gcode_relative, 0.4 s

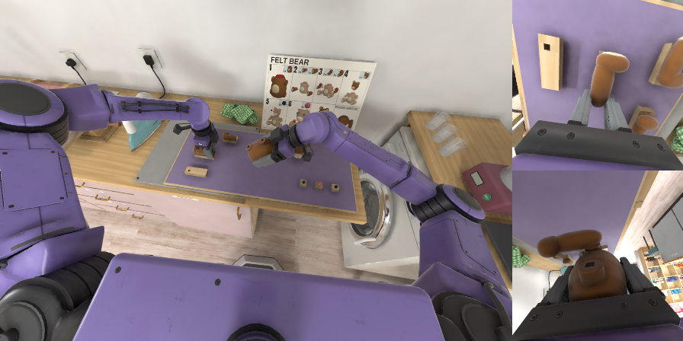R 481 33 147, 0 77 -64, -100 0 0, 79. L 543 236 44, 0 -2 -100, 100 -6 0, 27. Base. Head 6 58. Camera 119 7 617, 53 5 -85, 10 -99 0

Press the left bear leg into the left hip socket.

T1 G91 G1 X0.1 Y0.3 Z0.0 A0.0 B0.1 C-0.5 S69.0
T2 G91 G1 X-11.7 Y-19.9 Z82.7 A-5.1 B-6.6 C-15.7 S0.3
